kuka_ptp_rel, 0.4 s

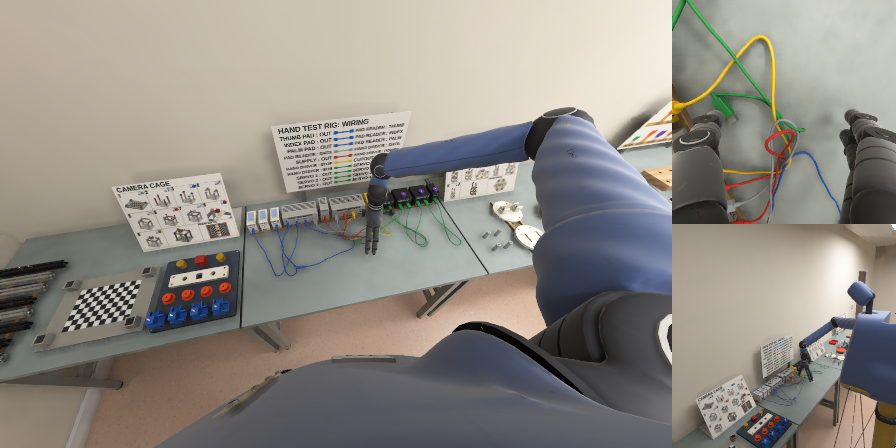R joints 81 45 -113 101 -64 -9 -20, 679 -295 42, -5 1 -100, -96 27 5, 152, tips 0 -92 177, 15 90 178, -15 91 178. Torso joints 874. Base. Head -12 52. Camera 131 -23 883, 60 -12 -79, -21 -98 0

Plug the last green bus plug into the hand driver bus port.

PTP_REL {A1 -0.07, A2 0.91, A3 -0.08, A4 0.14, A5 0.14, A6 -0.07, A7 -0.80}
